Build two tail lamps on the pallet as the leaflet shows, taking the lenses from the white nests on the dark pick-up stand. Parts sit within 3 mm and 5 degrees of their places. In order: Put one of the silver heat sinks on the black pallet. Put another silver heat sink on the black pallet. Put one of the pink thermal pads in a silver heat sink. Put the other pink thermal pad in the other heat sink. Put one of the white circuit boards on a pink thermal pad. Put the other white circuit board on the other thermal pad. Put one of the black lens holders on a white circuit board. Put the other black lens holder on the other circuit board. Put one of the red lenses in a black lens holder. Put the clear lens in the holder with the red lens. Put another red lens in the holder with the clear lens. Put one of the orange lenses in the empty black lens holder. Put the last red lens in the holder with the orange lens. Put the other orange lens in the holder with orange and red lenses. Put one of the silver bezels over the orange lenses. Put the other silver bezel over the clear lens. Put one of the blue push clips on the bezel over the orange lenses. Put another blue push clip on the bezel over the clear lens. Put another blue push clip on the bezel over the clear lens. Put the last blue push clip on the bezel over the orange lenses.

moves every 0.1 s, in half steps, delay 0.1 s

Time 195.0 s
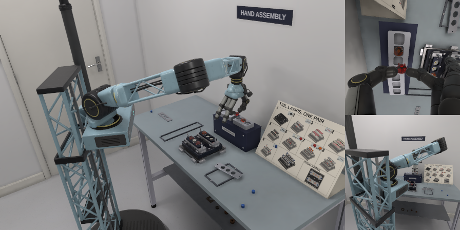C526 R563682607499600499415498447018t500477658i530611668m500518660r470611668e504587511

R409522485e474490463
R405532485e474492465
R405536485500502502500e476494469
R411540483e479498471
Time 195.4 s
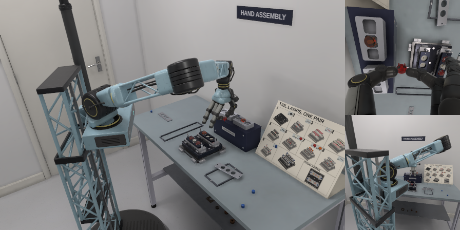C526 R545686604499600499415498448018t500477658i530611668m500518660r470611668e499584503

R417540486e483500475
R431542488500500502500e493510486
R448542491e499516490
R470540494e504518496
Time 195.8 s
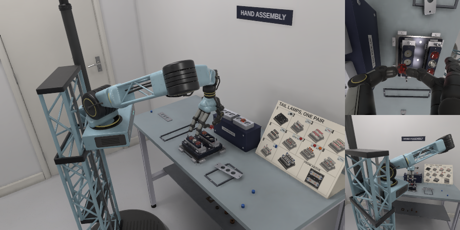C526 R527695600498600499414498449018t500477658i530611668m500518660r470611668e495584498

R488532497e508518500
R496522500500500502500e508516502
R500516500
hold
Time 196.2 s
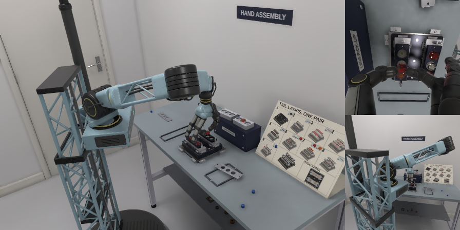C526 R523702599497600499414497449018t500477658i530611668m500518660r470611668e496587497

hold
hold
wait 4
R500502500
hold
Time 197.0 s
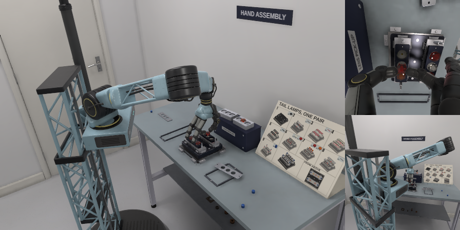C526 R523703599497600499414497449018t500477658i530611668m500518660r470611668e497588497

R500504500
R500506500
R500508500
R500508500
